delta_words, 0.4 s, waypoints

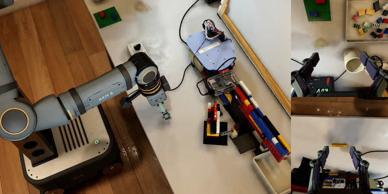R -46 863 532, 16 98 7, -38 0 92, 59. L -171 770 1145, 0 100 0, -38 0 93, 106. Camera 907, -10 83 56, 99 11 0

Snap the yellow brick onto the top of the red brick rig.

R right 3 down 28 near 2 L right 0 tipaway 0
